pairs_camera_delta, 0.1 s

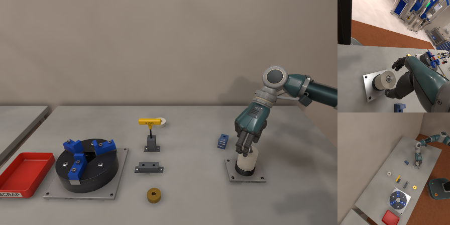R 264 108 680, 3 83 55, -73 39 -56, 66, tips 15 6 124, 24 87 125, 6 87 125, -10 41 57, -22 40 52. Base. Camera 590, -2 -84 -55

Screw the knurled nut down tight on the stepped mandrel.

position x=-26 y=-16 z=-21 rotation rx=-0.1 ry=-1.3 rz=-0.8 grip=+12 thumb thumb_x=+0 thumb_y=-6 thumb_z=+0 index index_x=+0 index_y=+6 index_z=+0 middle middle_x=+0 middle_y=+6 middle_z=+0 ring ring_x=+0 ring_y=-1 ring_z=+4 little little_x=+0 little_y=-1 little_z=+4 | base forward=+0 left=+0 turn_left=+0.0
